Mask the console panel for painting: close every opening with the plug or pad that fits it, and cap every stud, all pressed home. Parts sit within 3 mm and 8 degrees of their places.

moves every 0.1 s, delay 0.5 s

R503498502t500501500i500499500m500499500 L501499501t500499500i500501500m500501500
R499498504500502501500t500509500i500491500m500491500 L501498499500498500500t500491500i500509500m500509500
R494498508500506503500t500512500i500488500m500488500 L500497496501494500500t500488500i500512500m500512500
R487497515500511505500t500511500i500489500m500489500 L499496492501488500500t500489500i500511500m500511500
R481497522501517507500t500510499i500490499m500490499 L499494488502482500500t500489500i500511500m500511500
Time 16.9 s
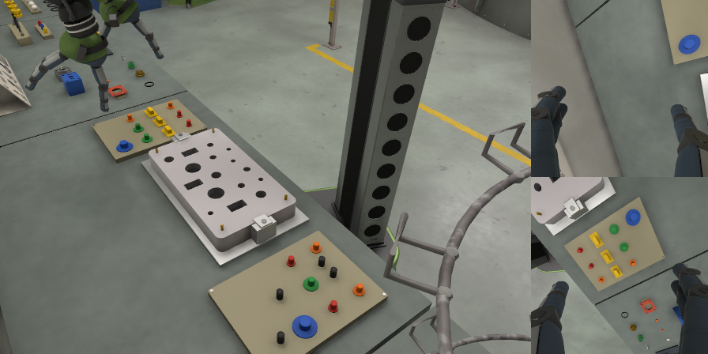C539 R414614506500600500402500482126t500425646i512574647m488574647e466532548 L394613455453588492586548516126t500575645i512426647m488426647e491553473

R477496527501520508500t500511500i500489500m500489500 L500493486502478500500t500489500i500511500m500511500
R476495529502522508500t500511500i500489500m500489500 L501493485503476500500t500489500i500511500m500511500
R478495530501523507500t500512500i500488500m500488500 L503493485503476500500t500489500i500511500m500511500
R481495531501524507500t500511500i500489500m500489500 L504493485503476501500t500489500i500511500m500511500
R483494532501524506500t500511500i500489500m500489500 L506493486503476501500t500489500i500511500m500511500
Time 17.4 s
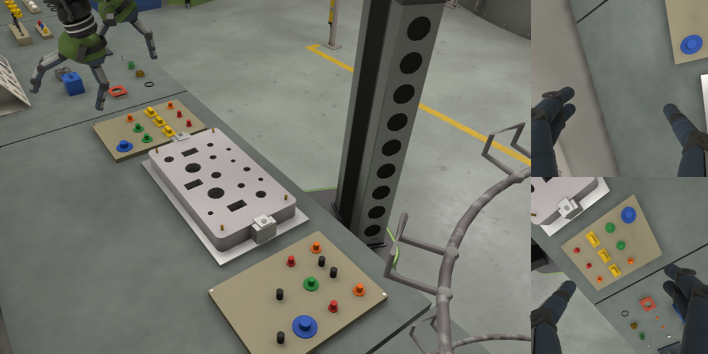C539 R410613509497600501401497490106t500438646i512561647m488561647e467536552 L394613453454588489585548523107t500563646i512439647m488439647e490552472

R486494533501524506500t500511500i500488500m500488500 L508493487503476501500t500489500i500511500m500511500
R488493533500523505500t500512500i500488500m500488500 L510493487503476501500t500489500i500512500m500512500
R490493534500523505500t500512500i500488500m500488500 L511493488503476501500t500488500i500512500m500512500
R493493534500523504500t500512500i500488500m500488500 L512493489503476501500t500488500i500512500m500512500
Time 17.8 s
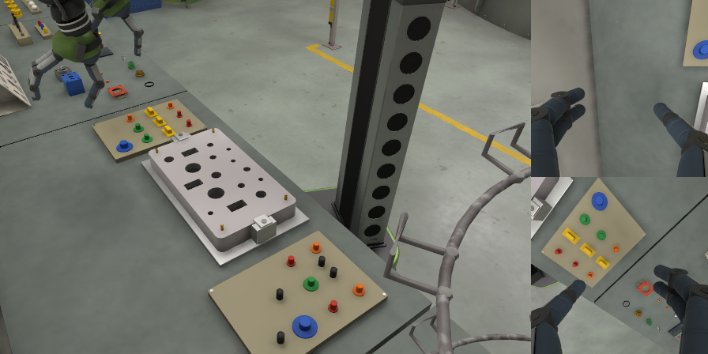C539 R403612517489599504401489512083t500449646i512549647m488549647e467540557 L394611448458588480577546544084t500551646i512450647m488450647e489551470

R495493535500524504500t500506499i500495499m500495499 L514493491504476501500t500495499i500504499m500504499
R497493535499524504500t500518494i500486496m500486496 L515493491505476501500t500482494i500514496m500514496
R500492535499524503500t500505499i500496499m500496499 L517492491505476502500t500496499i500503499m500503499
R503492535498524502500t500515495i500488497m500488497 L519493493505477502500t500485495i500512497m500512497
